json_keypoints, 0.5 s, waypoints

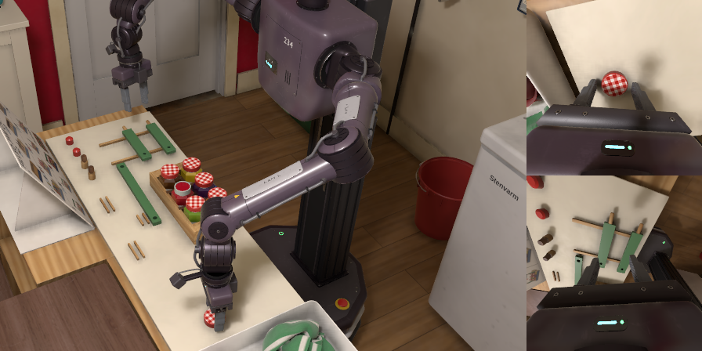R 396 -329 139, 0 17 -98, -94 -34 -6, 55. L 523 378 34, 0 0 -100, -25 -97 0, 64. Base. Camera 1030 1237 1280, -44 -63 -64, -85 53 7
{"right": {"points": [396.3, -349.5, 256.7, 431.0, -315.9, 140.6, 360.5, -341.2, 136.5]}, "left": {"points": [523.7, 378.4, 154.4, 512.9, 337.6, 34.6, 534.0, 418.6, 34.3]}, "base": [0.0, 0.0, 0.000]}

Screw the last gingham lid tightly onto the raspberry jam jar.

{"right": {"points": [395.4, -349.7, 256.7, 430.4, -316.3, 140.7, 359.8, -341.4, 136.4]}, "left": {"points": [523.8, 378.5, 148.4, 518.0, 357.0, 28.5, 528.9, 399.3, 28.4]}, "base": [-0.4, 0.3, 0.000]}
